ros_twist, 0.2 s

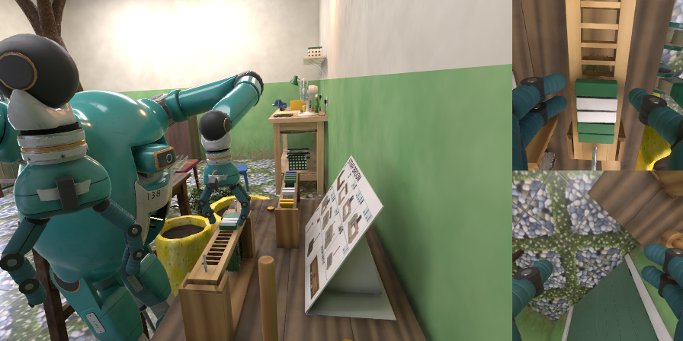R 310 -462 293, 0 0 -100, 68 74 0, 84, tips 0 -51 145, 12 50 147, -12 50 147. L 356 -66 184, 3 0 -100, -100 -3 -3, 58, tips 0 38 146, 12 -37 147, -12 -37 147. Base. Camera 589 -726 504, -21 94 -28, 98 20 -6

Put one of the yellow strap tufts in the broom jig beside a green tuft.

right_twist: {linear: {x: 0.000, y: 0.000, z: 0.000}, angular: {x: 0.00, y: 0.00, z: 0.00}}
right_gripper: {position: 0.084}
right_thumb: {thumb_x: 0.000, thumb_y: 0.000, thumb_z: 0.000}
right_index: {index_x: 0.000, index_y: 0.000, index_z: 0.000}
right_middle: {middle_x: 0.000, middle_y: 0.000, middle_z: 0.000}
left_twist: {linear: {x: 0.007, y: 0.011, z: 0.110}, angular: {x: 0.00, y: 0.00, z: 0.00}}
left_gripper: {position: 0.059}
left_thumb: {thumb_x: 0.000, thumb_y: 0.000, thumb_z: 0.000}
left_index: {index_x: 0.000, index_y: 0.000, index_z: 0.000}
left_middle: {middle_x: 0.000, middle_y: 0.000, middle_z: 0.000}
cmd_vel: {linear: {x: 0.000, y: 0.000}, angular: {z: 0.00}}
